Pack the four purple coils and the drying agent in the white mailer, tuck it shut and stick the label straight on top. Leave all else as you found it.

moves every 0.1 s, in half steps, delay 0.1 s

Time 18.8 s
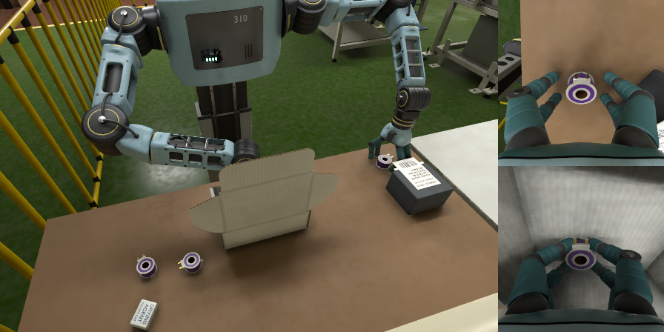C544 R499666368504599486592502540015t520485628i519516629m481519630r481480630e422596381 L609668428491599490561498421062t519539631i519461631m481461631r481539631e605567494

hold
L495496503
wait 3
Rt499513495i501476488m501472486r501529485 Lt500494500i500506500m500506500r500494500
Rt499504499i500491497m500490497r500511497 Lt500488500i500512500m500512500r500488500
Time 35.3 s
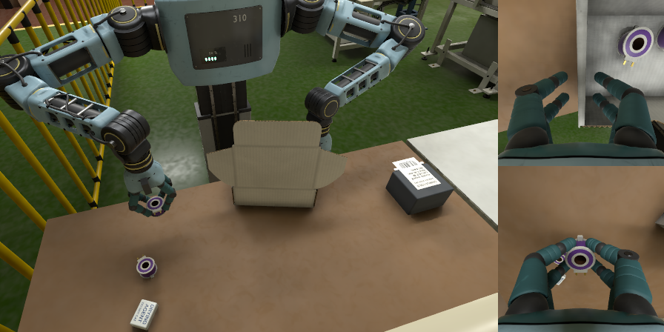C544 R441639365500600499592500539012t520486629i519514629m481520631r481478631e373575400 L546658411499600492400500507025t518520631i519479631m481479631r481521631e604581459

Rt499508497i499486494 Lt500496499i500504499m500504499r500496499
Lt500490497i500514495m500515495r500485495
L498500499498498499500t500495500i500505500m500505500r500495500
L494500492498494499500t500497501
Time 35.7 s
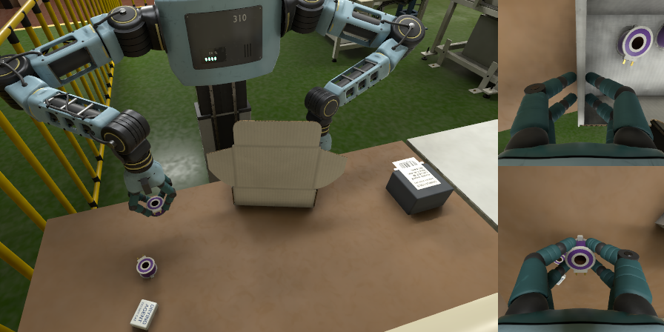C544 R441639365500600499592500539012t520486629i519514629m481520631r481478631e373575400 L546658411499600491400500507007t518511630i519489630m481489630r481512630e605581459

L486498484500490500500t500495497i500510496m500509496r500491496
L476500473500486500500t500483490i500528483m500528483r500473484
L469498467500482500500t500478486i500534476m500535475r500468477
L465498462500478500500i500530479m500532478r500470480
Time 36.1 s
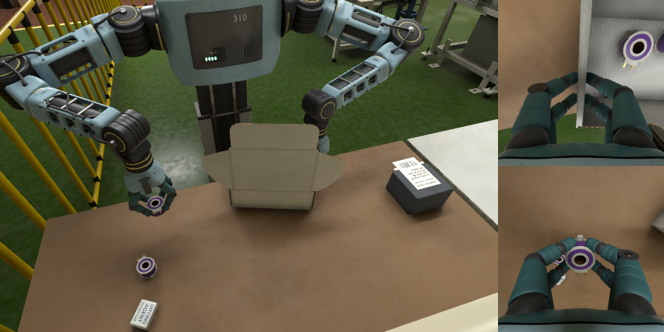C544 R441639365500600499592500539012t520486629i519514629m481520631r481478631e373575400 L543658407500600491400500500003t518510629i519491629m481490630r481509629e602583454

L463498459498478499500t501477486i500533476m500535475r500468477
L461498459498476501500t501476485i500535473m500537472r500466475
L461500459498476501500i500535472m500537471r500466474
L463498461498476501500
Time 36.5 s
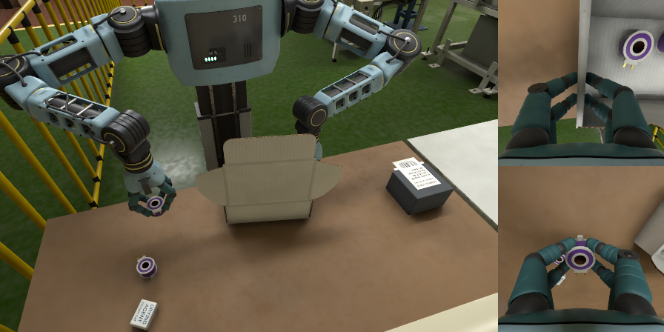C544 R441639365500600499592500539012t520486629i519514629m481520631r481478631e373575400 L536658400501600492401500486003t519510629i519491629m481490629r481509629e598587445

L466498464498478499500t500475485
L471498468498482499500t500475484i500536471m500537470r500465473
L476498473500484500500m500538470
L484498483
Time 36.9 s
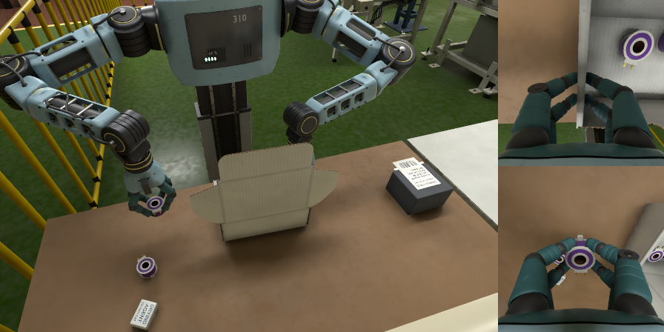C544 R441639365500600499592500539012t520486629i519514629m481520631r481478631e373575400 L531658393502600492403500475003t519510629i519491629m481490629r481509629e593589438

hold
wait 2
Lt500480489i500529480m500531479r500472482
Lt500493497i500511495m500512495r500490495
Lt500501500i500499500m500499500r500501500
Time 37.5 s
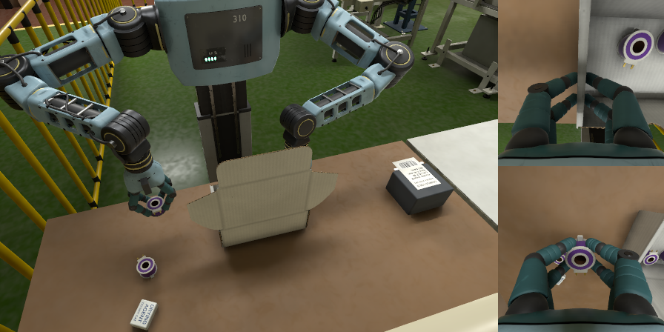C544 R441639365500600499592500539012t520486629i519514629m481520631r481478631e373575400 L530658392502600492404500473003t518510629i519491629m481490629r481509629e592589437

Lt500503500i500497500m500497500r500503500
Lt500504500i500495500m500495500r500504500
Lt500515501i500484501m500485501r500516501
Lt500515501i500484501m500485501
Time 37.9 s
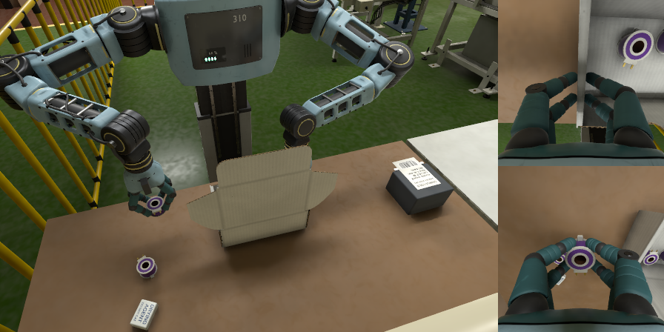C544 R441639365500600499592500539012t520486629i519514629m481520631r481478631e373575400 L530658392502600492404500473012t518515629i519486630m481485630r481513629e592589437

Lt500510501i500488501m500489501r500512501
hold
hold
R507498504 L501492502
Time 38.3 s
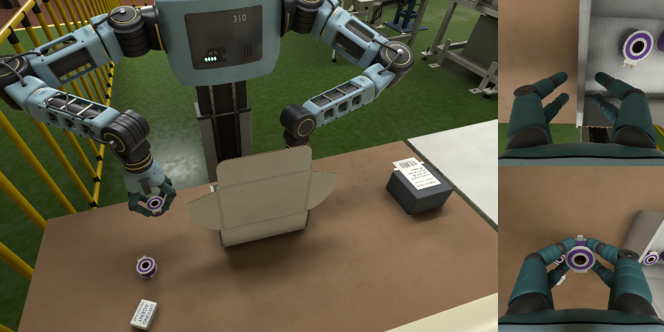C544 R441639365500600499592500539012t520486629i519514629m481520631r481478631e373575400 L530658392502600492404500473039t518527631i519473631m481473631r481527631e592589437

R545498518 L501462502498500501500
R590498534 L505424505499500504500t500501500e517464505
R625500550500502500500 L512390509499502512500
R643504555 L523370514498502522500
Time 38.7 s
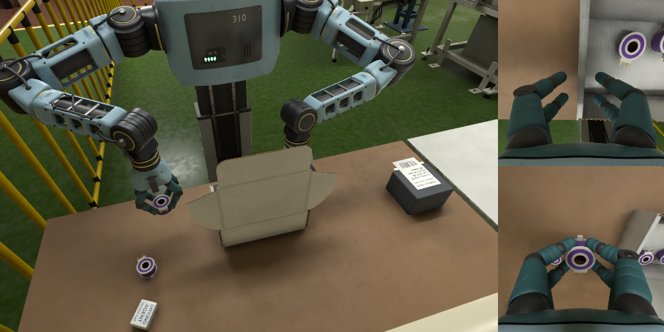C544 R450639368500600499592500539012t520486629i519514629m481520631r481478631e380578393 L530650392501600491404499472040t518528631i519472631m481472631r481527631e595585438

R646508558500504500500 L537360516497504528500
R644510557 L552360516496504532500
R640514556 L558368507496504532500
R631522552499502498500e626530463 L558382493498504532500
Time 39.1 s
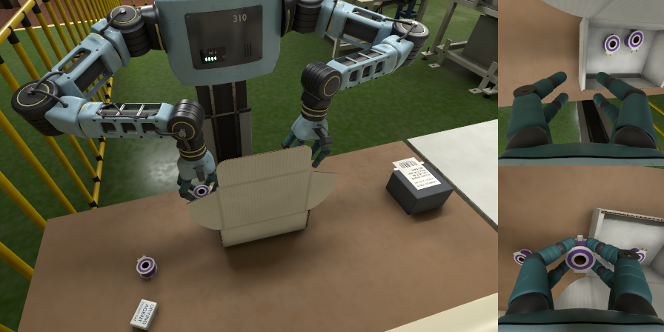C544 R474641377499600499593501538012t520486629i519514629m481520631r481478631e401585382 L536627394485598488405483474040t518528631i519472631m481472631r481527631e604575452

R605546540 L553408458497506534500
R575572528 L549438424497506534500
R545594516 L542466389495504534500
R525602507 L535486375494504531500
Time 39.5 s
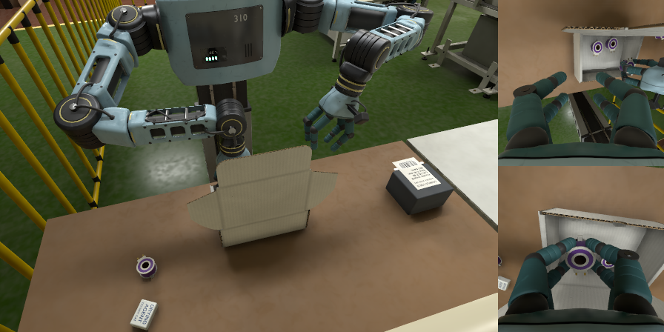C544 R492649384499600499593501537012t520486629i519514629m481520631r481478631e417591380 L546613387466593487409464478040t518528631i519472631m481472631r481528631e605572455

R510592503 L521496404496502522500
R501572502
R497544503
hold
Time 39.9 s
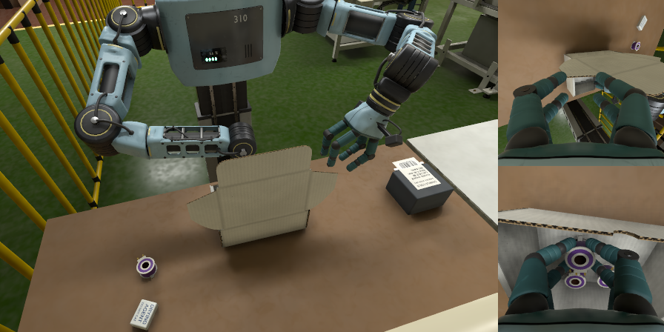C544 R495664384500600499593501537012t520486629i519514629m481520631r481478631e419597382 L549612372455588487414453480040t518528631i519472631m481472631r481528631e603574449

hold
hold
hold
hold
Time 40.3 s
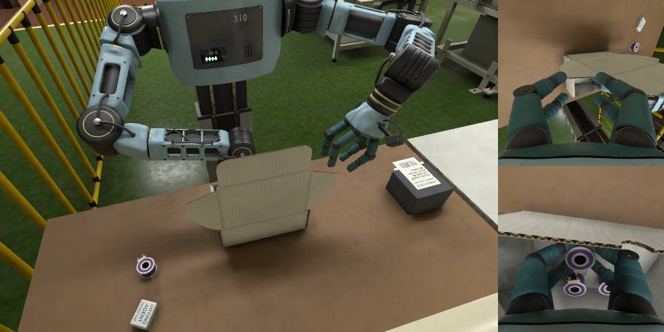C544 R494666384500600499593500537012t520486629i519514629m481520631r481478631e419597383 L549612372455588486414453480040t518528631i519472631m481472631r481528631e603574449

hold
hold
Ri499487494m499479491r499522491 L495498503
R496498501
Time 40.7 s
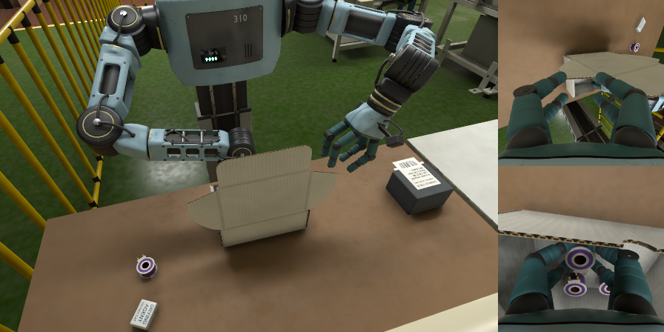C544 R494666384500600499593500537012t520486629i519514629m481520631r481478631e419597383 L549612372455588486414453480040t518528631i519472631m481472631r481528631e603574449

L496498501
Ri499487494m499478491r499523491
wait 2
Rt500504498i499493497m499489496r499512496
Rt499500500i500500501m500501500r500499500
Rt500498500i500502500m500502500r500498500
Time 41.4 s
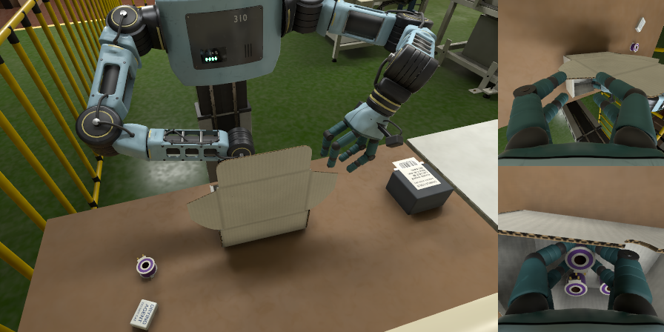C544 R494666384500600499593500537012t520486629i519514629m481521631r481477631e418597383 L549612372455588486414453480040t518528631i519472631m481472631r481528631e603574449

Rt500496500i500504500m500504500r500496500
Rt500487501i500513500m500509500r500491500
Rt499483502i500518501m500512500r500488500
Rt499488502i500513501m500508500r500493500
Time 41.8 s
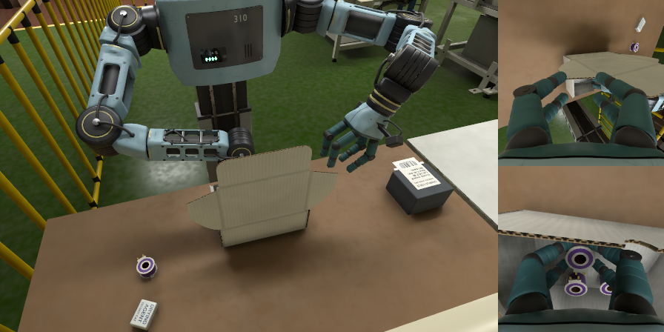C544 R494666384500600499593500537029t520477630i519522630m481527631r481471631e418597383 L549612372455588486414453480040t518528631i519472631m481472631r481528631e603574449

Rm500503500r500499500
hold
hold
R497484503
R497458503
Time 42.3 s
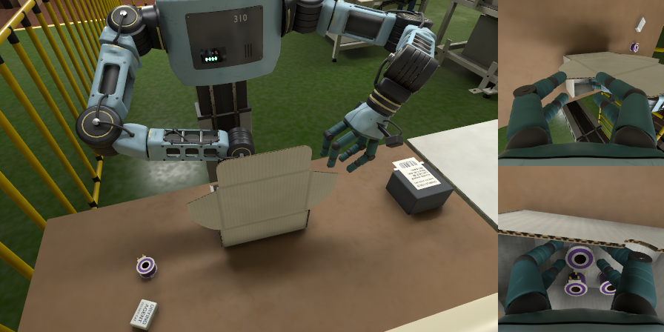C544 R494666384500600499593500537048t519468631i519532631m481533631r481467631e418597383 L549612372455588486414453480040t518528631i519472631m481472631r481528631e603574449

R489426501
R480400499e477456484
R459400483500498500500e460448485
R433422464501494502500 Le499494496
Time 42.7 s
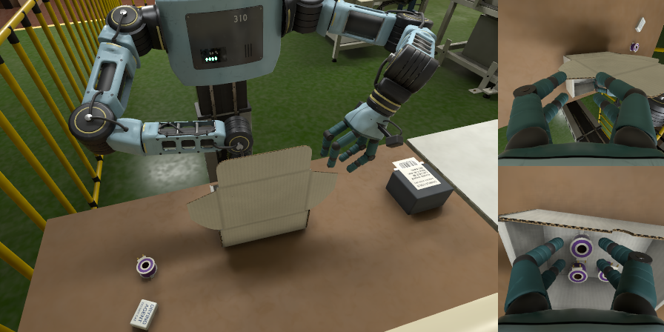C544 R492653384501600498593500537048t519468631i519532631m481533631r481467631e414591380 L549612372455588486414453480040t518528631i519472631m481472631r481528631e603574449

R405452444501490502500
R384476430502486501500
R376490421500484500500
R375496417500484500500
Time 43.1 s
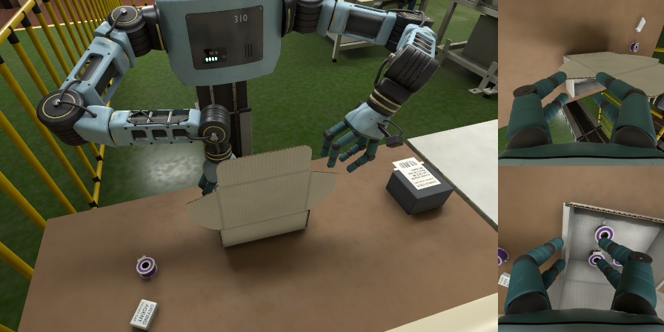C544 R477645374501600499591500543048t519468631i519532631m481533631r481467631e398584383 L549612372455588486414453480040t518528631i519472631m481472631r481528631e603574449

R378502414499484502500
R381508412499484502500
R384520409499484502500
R387532406499484502500
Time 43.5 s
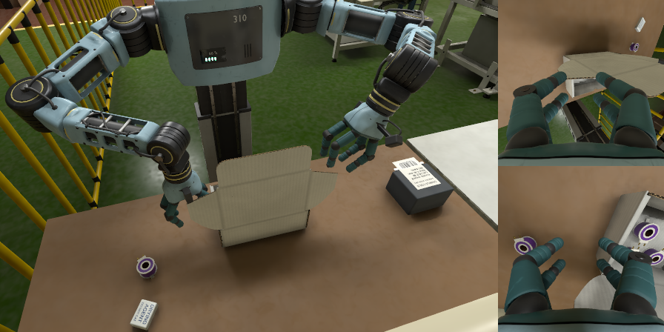C544 R456646359501600500586499551048t519468631i519532631m481533631r481467631e385580390 L549612372455588486414453480040t518528631i519472631m481472631r481528631e603574449

R389540402498484501500
R394544401498484501500e492498506
R414536419498488501500
R447520451498492501500
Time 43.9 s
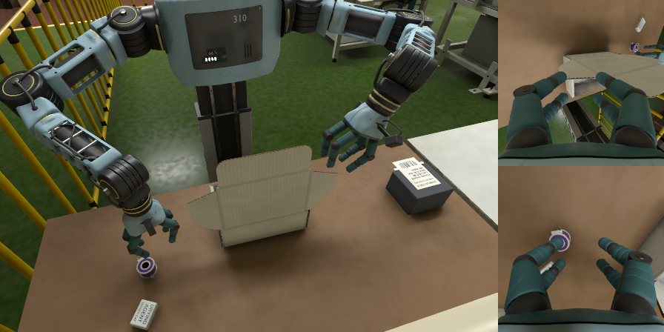C544 R438653342501600500581499559048t519468631i519532631m481533631r481467631e382580392 L549612372455588486414453480040t518528631i519472631m481472631r481528631e603573449

R478508480
hold
hold
hold
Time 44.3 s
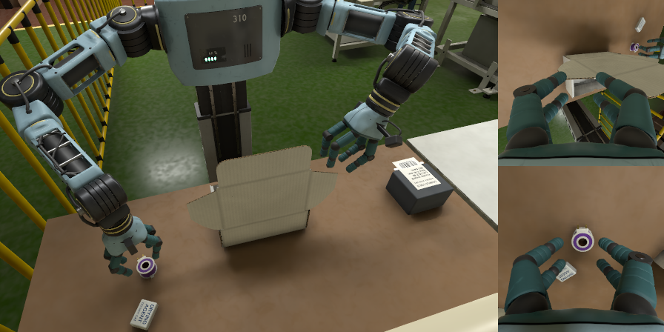C544 R433655338500600499579500561048t519468631i519532631m481533631r481467631e382580392 L549612372455588486414453480040t518528631i519472631m481472631r481528631e603573449

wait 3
R501498502
hold
R501500502
R501500502
hold
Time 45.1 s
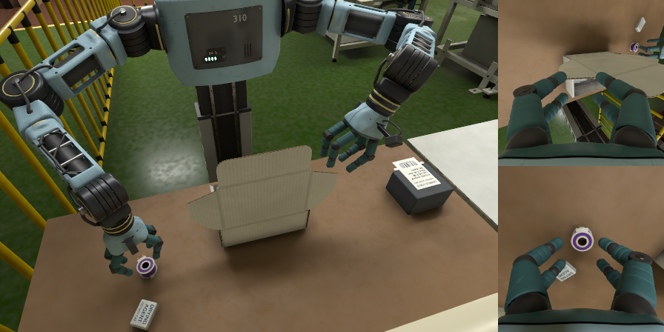C544 R434655338500600499579500561048t519468631i519532631m481533631r481467631e382580392 L549612372455588486414453480040t518528631i519472631m481472631r481528631e603573449

hold
R498524506500496500500t499494500i500506500m500506500r500495500
R500550508500492500500t499493500i500507500r500494500
R498566508t500494500
R498566506m500503500
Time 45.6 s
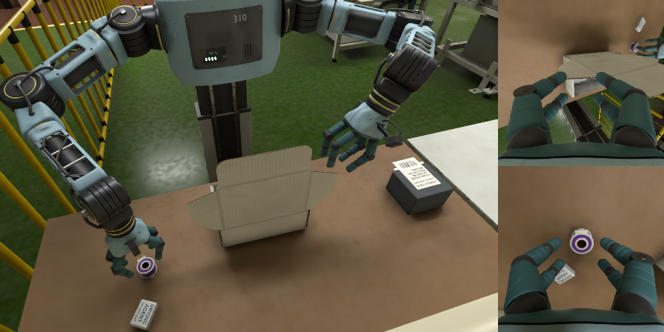C544 R434660338500600499578500563058t518463631i519537631m481537631r481463631e384583391 L549612372455588486414453480040t518528631i519472631m481472631r481528631e603573449

R499544504
R499522502
R499506502
hold
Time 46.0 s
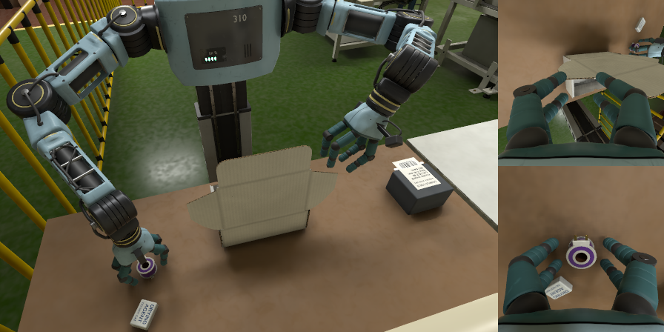C544 R434667338500600499577500564061t519461631i519539631m481539631r481462631e385585391 L549612372455588486414453480040t518528631i519472631m481472631r481528631e603573449

hold
Rt500506500i500494501m500494500r500506500
Rt500512500i500488501m500488500r500512500
Rt500512500i500488500m500488500r500512500
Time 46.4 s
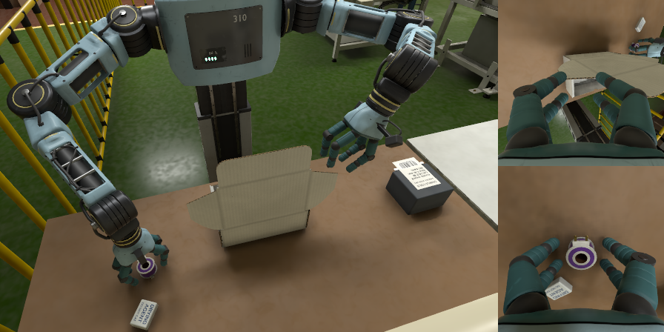C544 R434667338500600499577500564051t519467631i519534631m481534631r481466631e385585391 L549612372455588486414453480040t518528631i519472631m481472631r481528631e603573449

Rt500512500i500488500m500488500r500512500
Rt500508500i500491500m500491500r500508500
Rt500509497i500486496m500486496r500514496
Rt500504500i500496500m500496500r500505500
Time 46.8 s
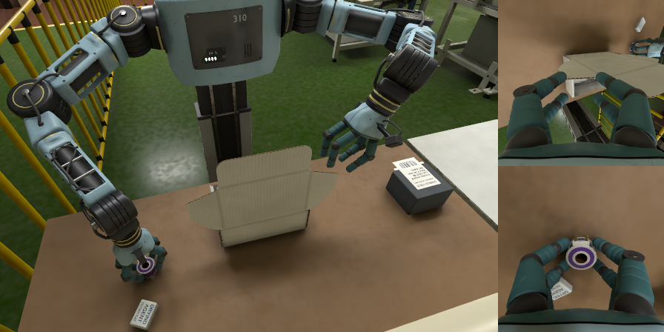C544 R434667338500600499577500564026t519479631i519521631m481522631r481479631e385585391 L549612372455588486414453480040t518528631i519472631m481472631r481528631e603573449

Rt500509497i500486495m500486495r500514495
Rt500521491i500470485m500470485r500531485
Rt500526487i500462478m500462478r500538478
R499492502t499518492i500471485m500469485r500531484
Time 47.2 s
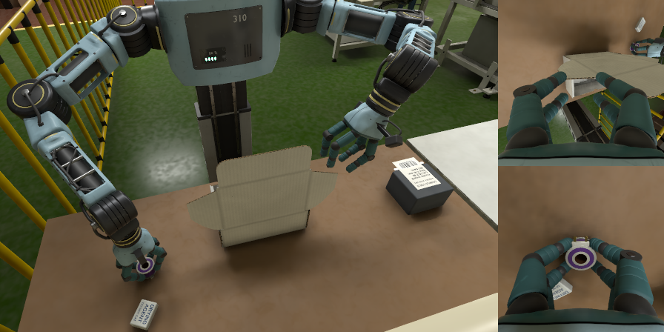C544 R434667338500600499577500564017t520484629i519517630m481519630r481480630e385585391 L549612372455588486414453480040t518528631i519472631m481472631r481528631e603573449

R501464504t499514495i500474488m500472487r500529486
R506432510t499513495i500476489m500474488r500527487
R529416532500504500500i500477489
R557418557500508500500t499515494i500474488m500471486r500530485
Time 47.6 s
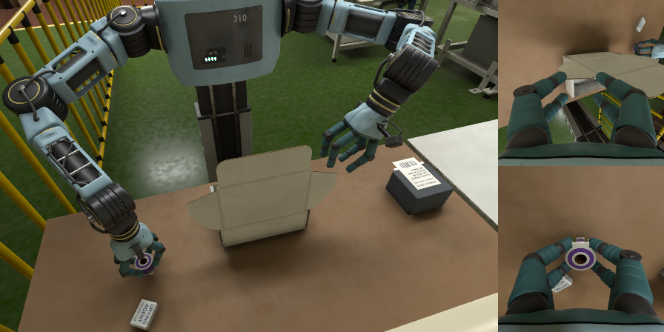C544 R435659340500600499577501563017t520484629i519517630m481519630r481480630e382582392 L549612372455588486414453480040t518528631i519472631m481472631r481528631e603573449

R582428580502512501500t499517493i500472486m500469484r500532483e502482492
R596434590502514501500t498518492i500469484m500467482r500535481e515486483
R604444592502516499500i500470484m500468483r500533482
R611454590502516499500t498516493i500471485m500469484r500532483
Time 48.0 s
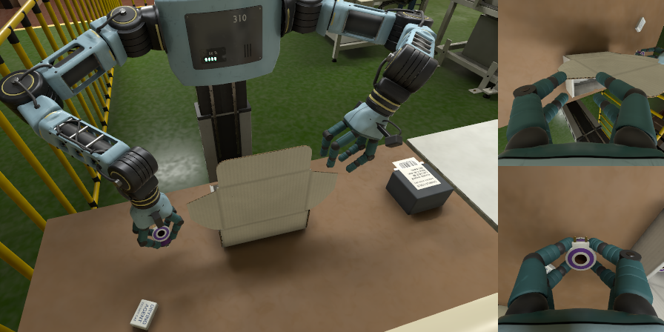C544 R450647354500600499582501557016t520484629i519517630m481519630r481480630e384579391 L549612372455588486414453480040t518528631i519472631m481472631r481528631e603574449

R619468583502514499500i500472486r500531484
R623482581502514501500i500473486m500470485
R630492580500514500500t499515493
R633496583500514500500t499515494
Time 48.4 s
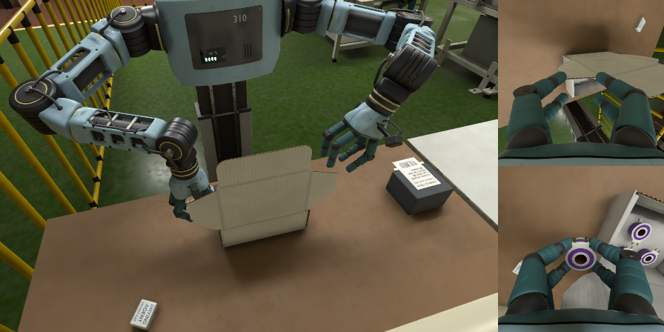C544 R470643367500600499587501550016t520484629i519517630m481519630r481480630e396583384 L549612372455588486414453480040t518528631i519472631m481472631r481528631e603574449

R636498580501514498500i501474487e619522464
R635500577501514498500r501530485
R632502572501514498500
R625510568501514498500
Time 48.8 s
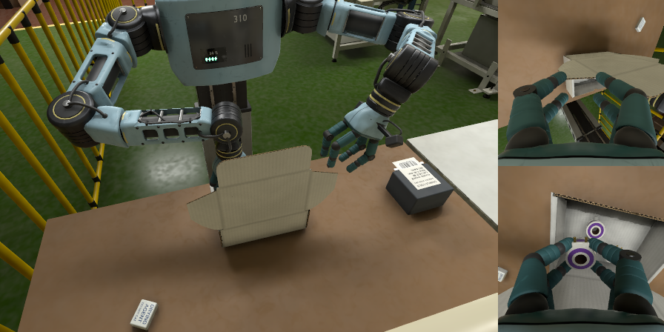C544 R494644380499600499591501542016t520484629i519517630m481519630r481480630e417587378 L549612372455588486414453480040t518528631i519472631m481472631r481528631e603573449

R600534553501512498500
R571562537
R544588522t498514494i501474487m501471485r501530484
R526600513
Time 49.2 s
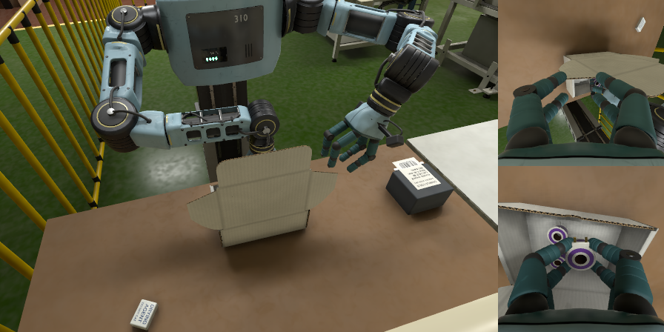C544 R508653388499600500593501537016t520485629i519517630m481519630r481480630e432592380 L549612372455588486414453480040t518528631i519472631m481472631r481528631e603573449

R511590505
R502570501
R498542499
hold
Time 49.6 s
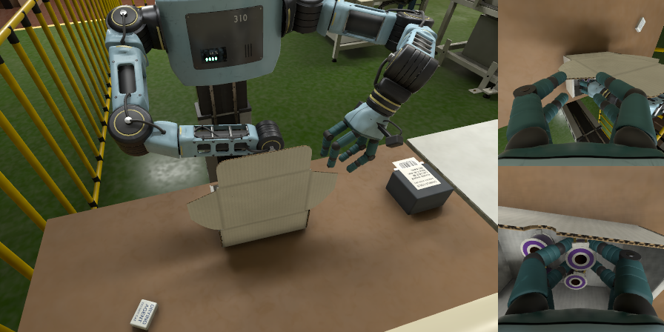C544 R510666388499600500593501537016t520484629i519517630m481519630r481480630e435598383 L549612372455588486414453480040t518528631i519472631m481472631r481528631e603573449

hold
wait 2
Ri501474487m501471485r501531484
Ri501474487m501470485r501531484
R496498501i501474487m501470485r501531484
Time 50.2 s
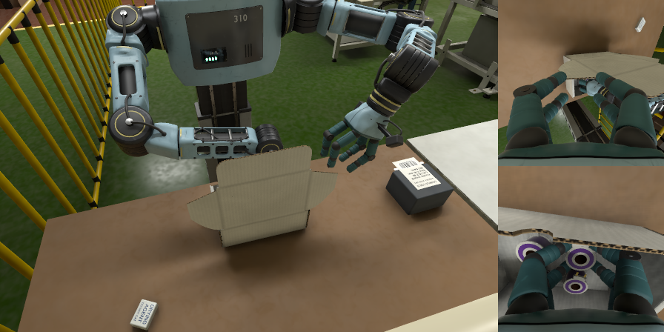C544 R510666388500600500593500537016t520484629i519517630m481519630r481480630e435598384 L549612372455588486414453480040t518528631i519472631m481472631r481528631e603574449

R494498500i501475487m501471485r501531484
Ri501475487m501471485r501531484
Ri501475487m501471485r501531484
Rt498514495i501475488m501471485r501531484
Ri501475488m501471485r501531484
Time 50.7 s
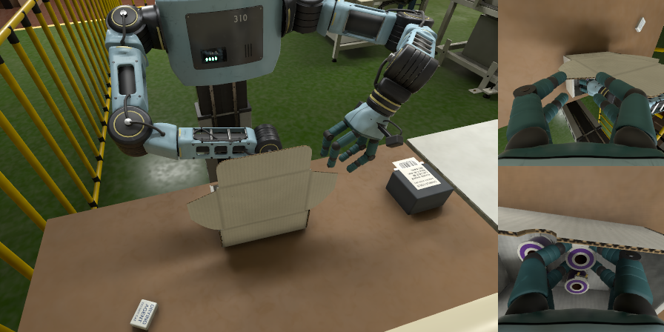C544 R510666388500600500593500537016t520484629i519517630m481519630r481480630e434598384 L549612372455588486414453480040t518528631i519472631m481472631r481528631e603574449

Ri501475488m501470485r501531484
Rt499511496i501481492m501477490r501524489
Rt500504499i500493498m500492498r500509498
Rt500499500i500501500m500501500r500499500
Rt500497500i500503500m500503500r500497500
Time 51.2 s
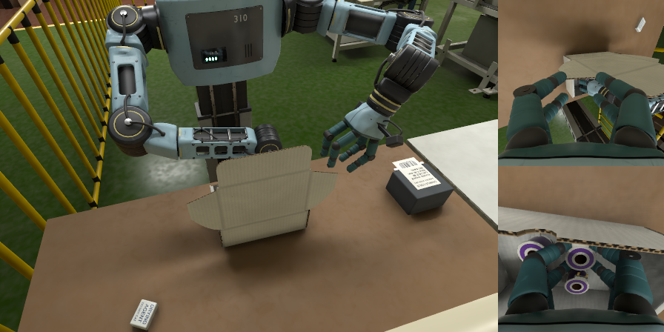C544 R510666388500600500593500537017t520484630i519518630m481520630r481479631e434598384 L549612372455588486414453480040t518528631i519472631m481472631r481528631e603573449

Rt499495500i500504500m500505500r500495500
Rt499485501i500513500m500512500r500489500
Rt499484501i500515501m500513500r500488500
Rt499490501i500510501m500507500r500494500
